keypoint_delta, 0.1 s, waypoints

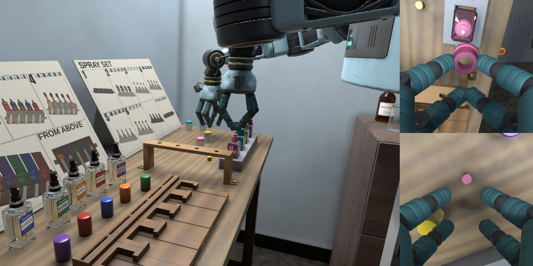R 48 244 1036, 0 100 0, 74 0 68, 25, tips 18 -21 131, 19 20 131, -19 21 131, -19 -21 131. L 98 172 719, 0 100 0, 98 0 -21, 17, tips 19 16 130, 19 -17 131, -19 -5 130, -19 6 130. Base. Camera 301, 1 27 96, 100 -4 0

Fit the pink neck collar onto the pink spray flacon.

R500500500497500496503500502t500500500i500500500m500500500r500500500 L499503518487500504514500498t500489496i500519492m500515492r500485492 B500499500
